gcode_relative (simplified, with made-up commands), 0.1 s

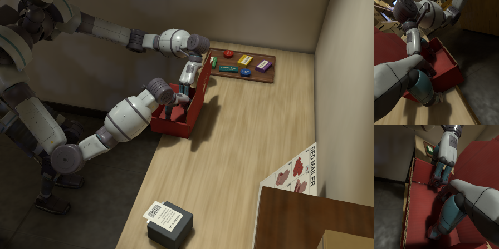R 768 -17 821, 1 0 -100, 53 85 1, 101, tips 21 -3 153, 30 118 155, 6 118 153. L 770 128 831, 0 -7 -100, 3 100 -7, 44, tips 22 -28 153, 29 -92 154, 6 -93 154. Base. Camera 1090 -1298 1979, -16 72 -67, 97 23 2

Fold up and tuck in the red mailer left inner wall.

T1 G91 G1 X0.0 Y0.0 Z0.0 A0.0 B0.0 C0.0 S98.8
T2 G91 G1 X0.0 Y0.0 Z0.0 A0.0 B0.0 C0.0 S40.1
T2 M100 (thumb) 0.1 -1.4 0.1
T2 M100 (index) 0.0 1.0 0.0
